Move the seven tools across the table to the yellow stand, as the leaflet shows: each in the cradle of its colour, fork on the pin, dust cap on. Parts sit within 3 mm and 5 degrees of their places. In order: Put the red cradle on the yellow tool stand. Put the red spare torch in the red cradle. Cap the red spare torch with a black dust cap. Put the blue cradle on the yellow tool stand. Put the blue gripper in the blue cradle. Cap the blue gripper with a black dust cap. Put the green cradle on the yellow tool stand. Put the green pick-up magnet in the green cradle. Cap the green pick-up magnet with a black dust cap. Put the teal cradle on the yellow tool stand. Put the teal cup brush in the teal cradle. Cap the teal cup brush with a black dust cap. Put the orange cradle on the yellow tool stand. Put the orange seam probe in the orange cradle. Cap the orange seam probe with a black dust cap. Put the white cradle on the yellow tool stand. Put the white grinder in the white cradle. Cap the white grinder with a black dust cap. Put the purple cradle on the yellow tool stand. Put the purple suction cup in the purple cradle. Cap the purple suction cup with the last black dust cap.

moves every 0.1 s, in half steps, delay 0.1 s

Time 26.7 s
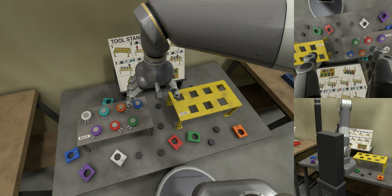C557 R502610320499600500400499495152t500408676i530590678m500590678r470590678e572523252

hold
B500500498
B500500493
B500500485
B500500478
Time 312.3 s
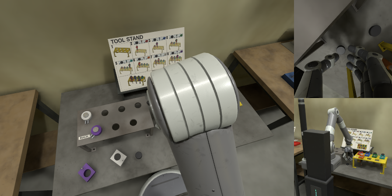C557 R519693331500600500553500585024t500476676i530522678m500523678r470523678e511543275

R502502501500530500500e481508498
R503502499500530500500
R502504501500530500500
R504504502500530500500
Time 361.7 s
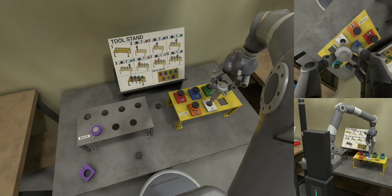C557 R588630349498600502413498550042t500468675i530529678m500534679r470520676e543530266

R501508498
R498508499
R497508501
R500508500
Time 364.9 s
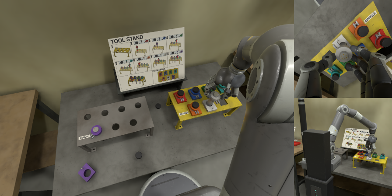C557 R588650350497600502414497550042t500468675i530529678m500534679r470520676e544535273

R498508499
R501508498
R501508498
R500508500
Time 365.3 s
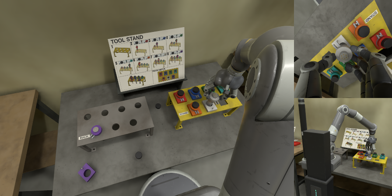C557 R588652350497600502414497550042t500468675i530529678m500534679r470520676e544535274

R500504500
hold
hold
hold
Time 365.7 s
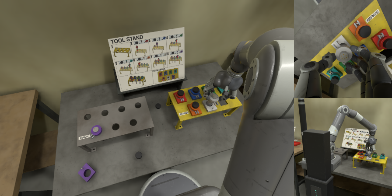C557 R588654349497600502414497550042t500468675i530529678m500534679r470520676e544536275

R500498500
R500500500
R500504500
R500506500
R500508500500498500500
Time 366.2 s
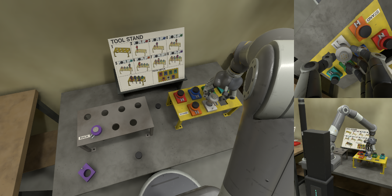C557 R588655350497600502414497550042t500468675i530529678m500534679r470520676e545536276

R500508500
R500508500
R498508499
R499508497
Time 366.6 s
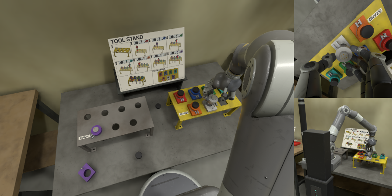C557 R588657350497600502413497550042t500468675i530529678m500534679r470520676e545537277

R501508498
R501508498e494506508
R500508500
R500508500
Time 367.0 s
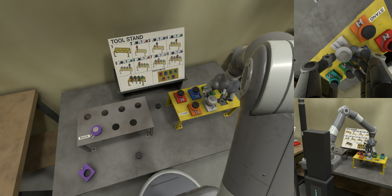C557 R588659349497600502413497550042t500468675i530529678m500534679r470520676e544538278

R501508498
R501508498
R500508500
R500508500
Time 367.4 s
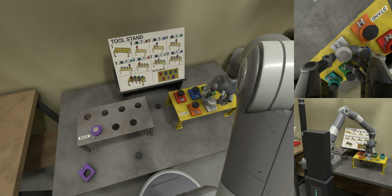C557 R588662349497600502413497550042t500468675i530529678m500534679r470520676e544539279

R501508498
R501508498
R500508500
R500506500
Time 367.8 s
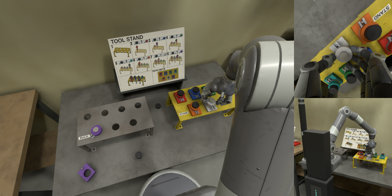C557 R588665349497600502413497550042t500468675i530529678m500534679r470520676e545539280

R500504500
R501504498
hold
R498500499
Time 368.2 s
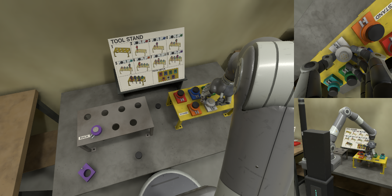C557 R588666349497600502413497550042t500468675i530529678m500534679r470520676e545540281

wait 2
R500502500t500512497i500493498m500486496
Rt500503499i500498500m500496499
Rt500499500i500501500m500501500r500501500
Rt500498500i500502500m500502500r500503500
Rt500497500i500503500m500503500r500504500
Rt500496500i500505500m500504500r500506500
Rt500488500i500511500m500509499r500517501
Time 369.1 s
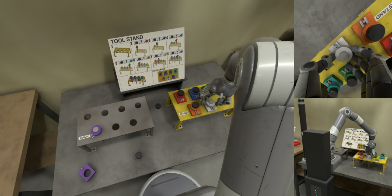C557 R588667349497600502413497549046t500466675i530531678m500536679r470522676e545540281

Rt500491500i500509500m500506499r500516502
Rm500502500r500513502
Rm500499500r500507501
hold
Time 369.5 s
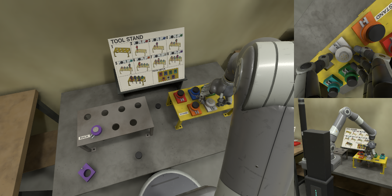C557 R588667349497600502413497550063t500457675i530541678m500543678r470538677e545540281

Rt500500501
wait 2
R497494501
R497486501
R497478501
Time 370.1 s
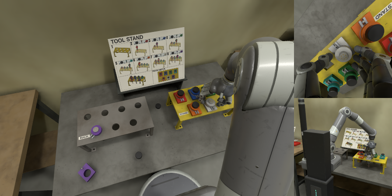C557 R588666350497600502413497550062t500456676i530541678m500542678r470541678e545540281

R500472500
R500462500
R499456497
R489458491
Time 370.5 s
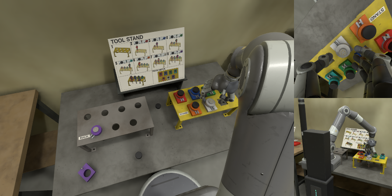C557 R588658350497600502413497549062t500456676i530541678m500542678r470541678e544538278

R476466481
R450480463
R430494450
R420500444
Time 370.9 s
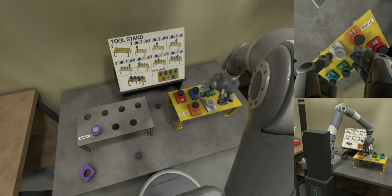C557 R580653343497600502413497550062t500456676i530541678m500542678r470541678e542532270

R419500441
R419500441498500499500
R416502442
R413504443
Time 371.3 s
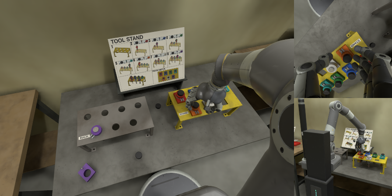C557 R561653330498600502413497550062t500456676i530541678m500542678r470541678e538525255

R415502444
R417500445
R415500444
R416502442
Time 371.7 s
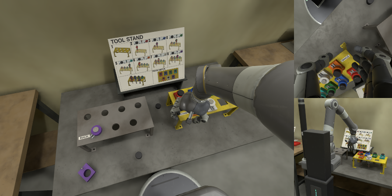C557 R542653318498600502413497550062t500456676i530541678m500542678r470541678e538521242

R419504441497500501500
R419502441
R418502443
R417504445
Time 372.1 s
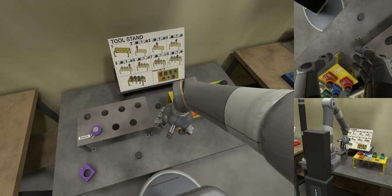C557 R524654304499600502413498550062t500456676i530541678m500542678r470541678e540519232

R419510445
R422524449
R426536455497498501500
R432552462
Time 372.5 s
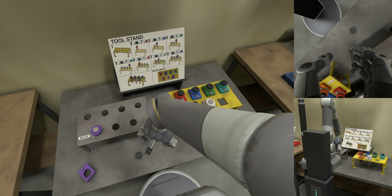C557 R506658292499600501413498550062t500456676i530541678m500542678r470541678e539519229

R436566472
R443576480e421520547
R450582485
R456588490
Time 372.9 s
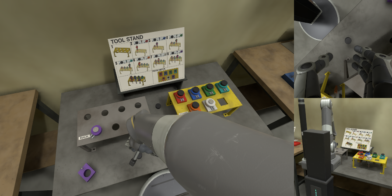C557 R492673286499600500413499549062t500457676i530541678m500542678r470541678e525522238

R465590496
R476584500
R486574503
R494558504
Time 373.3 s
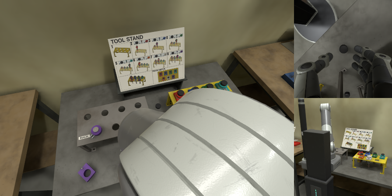C557 R485692285499600500413499549062t500457676i530541678m500542678r470541678e507531250

R498540506
R501520503
hold
R502500501
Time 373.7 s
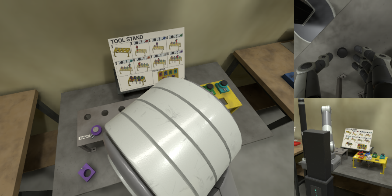C557 R484700285499600500413499549062t500457676i530541678m500542678r470541678e502537258

hold
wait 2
Rt500504500i500496500m500496500r500496500
R500504500t500505499i500498500m500498500r500498500
R500506500t500503500i500497500m500497500r500497500
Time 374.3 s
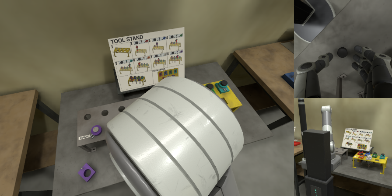C557 R484699286498600500413498549061t500457676i530541678m500541678r470541678e502536259

R502508501500502500500t500505499i500497500m500497500r500498500
R502510501t500510498i500494499m500494499r500495499
R500510500t500499500i500499500m500499500r500499500
R500508500t500497500
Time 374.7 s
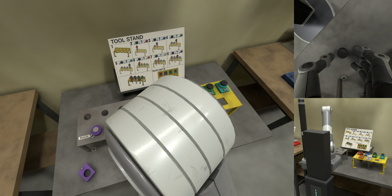C557 R484701286498600500413498550051t500463675i530537678m500537678r470537678e501538260

R500508500t500495501
R500508500
R500508500
R500508500
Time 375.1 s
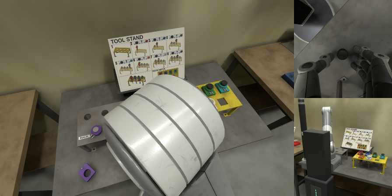C557 R484703286498600500413498550053t500461676i530537678m500537678r470537678e501539262

R502506501
R500504500
R500504500
R500504500
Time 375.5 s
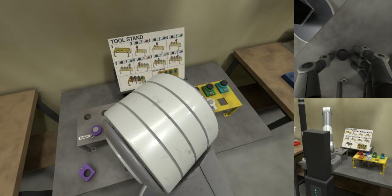C557 R485705286498600500413498550054t500460676i530537678m500537678r470537678e500540263

R500504500
hold
R500502500
R500504500
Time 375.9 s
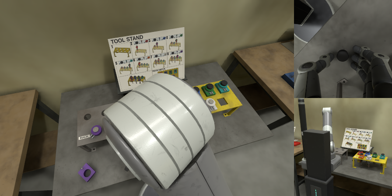C557 R484706286498600500413498550054t500460676i530537678m500537678r470537678e500541264

R500500500
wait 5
Ri500499500m500499500
Rt500509500i500491500m500491500r500491500
Rt500512500i500488500m500488500r500489500
Rt500512500i500488500m500488500r500489500
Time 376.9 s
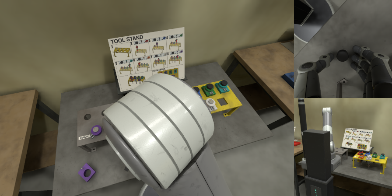C557 R484706286498600500413498550053t500460676i530537678m500537678r470537678e500541264

Rt500501500i500499500m500499500r500500501
Rt500503499i500499499m500498499r500499500
Rt500506498i500499499m500497498r500498499
Rt500509498i500495499m500494499r500495499
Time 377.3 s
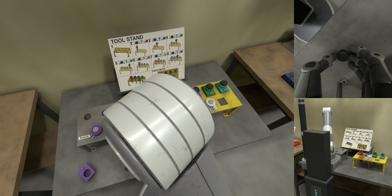C557 R484706286498600500413498550036t500469676i530527678m500528678r470528678e500541264

hold
Rm500494499
Ri500498500m500492498r500498500
Rt500506499i500498500m500491498r500498500
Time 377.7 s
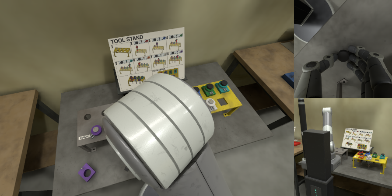C557 R484706286498600500413498550033t500473675i530523677m500529678r470524677e500541264

hold
Rm500490498
R500496500t500507498i500499500r500499500
R500490500
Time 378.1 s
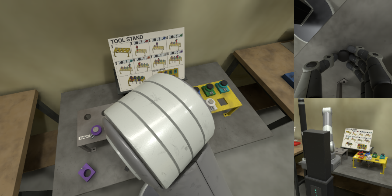C557 R484706286498600500413498550033t500473675i530521677m500528678r470522677e500541264

R503478499
R503464497
R504442495
R505418493
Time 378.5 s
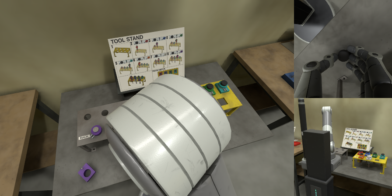C557 R485701285498600500413498550032t500473675i530520677m500529679r470522677e502537260

R512406497
R524408504
R535410509
R541412511
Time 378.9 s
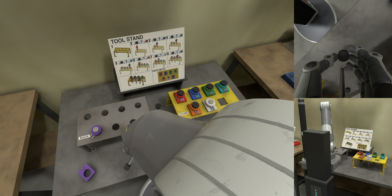C557 R487684285498600501413498550032t500473675i530520677m500529679r470521677e516526244

R546414515
R550420520
R558430527
R566442535501500498500
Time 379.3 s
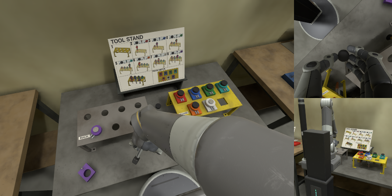C557 R498662288497600501413497550032t500473675i530520677m500528679r470521677e534519231

R574458545
R579476554
R580490556501500498500
R581496555
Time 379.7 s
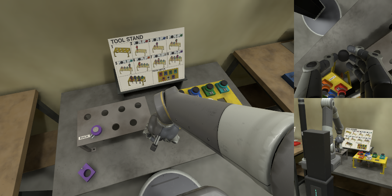C557 R514652297497600501413497550032t500473675i530520677m500528679r470521677e542518227

R584498552502500501500
R586498554
R586500554
R581502555503500499500
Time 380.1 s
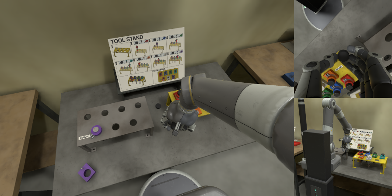C557 R532652309496600502413496549032t500473675i530520677m500528679r470521677e540519233

R580502556
R583500555503500499500e483514554
R583500555
R583502555503500499500i500499500m500489497r500499500
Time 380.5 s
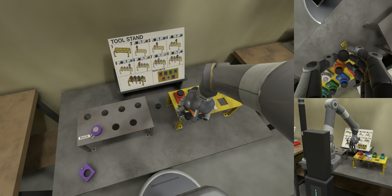C557 R548652320496600503413495549032t500473675i530520677m500528679r470521677e537521244

R586502554502500501500
R584500553504500502500
R581500555
R583500555
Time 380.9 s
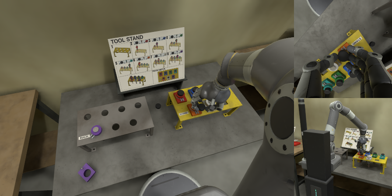C557 R569652334495600504413494549032t500473675i530520677m500528679r470521677e538526258

R576506552
R562512544
R538518527
R513526510e500516524
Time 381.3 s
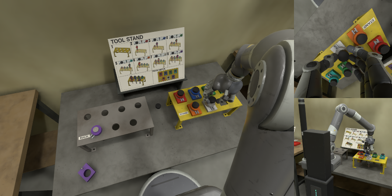C557 R586653346495600504413493549032t500473675i530519677m500528679r470521677e543533272

R499524502
hold
hold
hold
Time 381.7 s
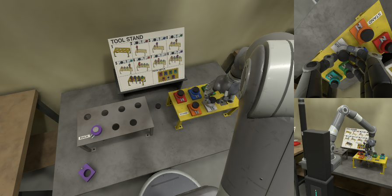C557 R588658347495600504413493549032t500473675i530519677m500528679r470521677e543536276

hold
R500500500
R500502500
R499504502
R497504503
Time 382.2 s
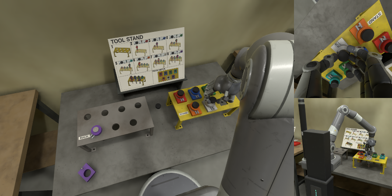C557 R588658347495600505413493549032t500473675i530519677m500528679r470521677e543536276

R497504501499500497500
hold
hold
hold
